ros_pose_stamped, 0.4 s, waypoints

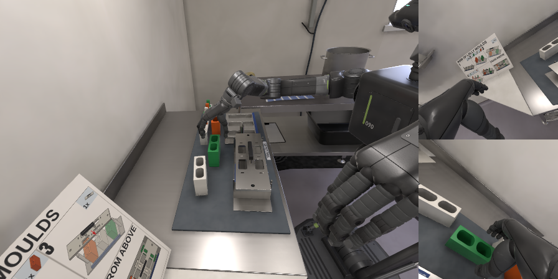R 615 -172 106, 0 0 -100, 98 -20 0, 74, tips 15 2 125, 21 91 125, 4 91 125, -12 93 122, -27 93 108. L 479 380 302, 0 0 -100, -100 0 0, 96, tips 15 12 123, 21 -106 124, 4 -106 125, -13 -107 122, -28 -104 102. Base. Camera 680 531 534, -5 -84 -54, -99 11 -8
right_pose: {position: {x: 0.6155, y: -0.1717, z: 0.1056}, orientation: {x: 0.775, y: 0.633, z: -0.001, w: 0.002}}
right_gripper: {position: 0.0739}
right_thumb: {thumb_x: 0.0150, thumb_y: 0.0025, thumb_z: 0.1247}
right_index: {index_x: 0.0210, index_y: 0.0915, index_z: 0.1254}
right_middle: {middle_x: 0.0040, middle_y: 0.0914, middle_z: 0.1253}
right_ring: {ring_x: -0.0124, ring_y: 0.0926, ring_z: 0.1217}
right_little: {little_x: -0.0273, little_y: 0.0935, little_z: 0.1076}
left_pose: {position: {x: 0.4790, y: 0.3804, z: 0.3019}, orientation: {x: 0.707, y: -0.707, z: 0.000, w: 0.001}}
left_gripper: {position: 0.0960}
left_thumb: {thumb_x: 0.0150, thumb_y: 0.0120, thumb_z: 0.1231}
left_index: {index_x: 0.0211, index_y: -0.1056, index_z: 0.1242}
left_middle: {middle_x: 0.0040, middle_y: -0.1062, middle_z: 0.1253}
left_ring: {ring_x: -0.0126, ring_y: -0.1069, ring_z: 0.1215}
left_little: {little_x: -0.0281, little_y: -0.1044, little_z: 0.1022}
base: {forward: 0.0000, left: 0.0000, turn_left: 0.000}

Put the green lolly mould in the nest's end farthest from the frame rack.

right_pose: {position: {x: 0.6155, y: -0.1722, z: 0.0667}, orientation: {x: 0.774, y: 0.633, z: 0.001, w: -0.001}}
right_gripper: {position: 0.0742}
right_thumb: {thumb_x: 0.0152, thumb_y: 0.0022, thumb_z: 0.1247}
right_index: {index_x: 0.0210, index_y: 0.0922, index_z: 0.1258}
right_middle: {middle_x: 0.0040, middle_y: 0.0916, middle_z: 0.1253}
right_ring: {ring_x: -0.0125, ring_y: 0.0928, ring_z: 0.1217}
right_little: {little_x: -0.0271, little_y: 0.0935, little_z: 0.1078}
left_pose: {position: {x: 0.4791, y: 0.3803, z: 0.3018}, orientation: {x: 0.707, y: -0.707, z: -0.001, w: 0.000}}
